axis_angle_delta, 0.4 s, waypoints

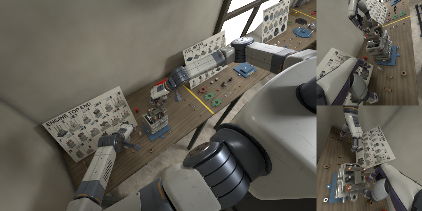R 476 73 229, 0 -1 -100, 54 84 -1, 14, tips 16 26 125, 15 67 126, 6 44 74, -10 40 66, -21 39 60. L 417 296 169, 0 0 -100, -67 74 0, 81, tips 15 2 124, 24 -95 125, 6 -95 125, -10 -40 66, -21 -39 59. Base. Camera 88 344 950, 44 -31 -84, -58 -82 0

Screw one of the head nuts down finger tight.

right position: 0.3 0.1 0.2; rotation: 0.01 0.01 1.00 36.1; gripper: 1.4; thumb: 0.0 0.0 0.0; index: 0.0 0.0 0.0; middle: 0.0 0.0 0.0; ring: 0.0 0.0 0.0; little: 0.0 0.0 -0.1
left position: 0.1 0.1 -0.1; rotation: -0.53 -0.13 -0.84 0.9; gripper: 8.2; thumb: 0.0 0.0 0.0; middle: 0.0 0.0 0.0; ring: 0.0 0.0 -0.1; little: 0.0 0.0 -0.1
base: 0.0 0.0 0.0
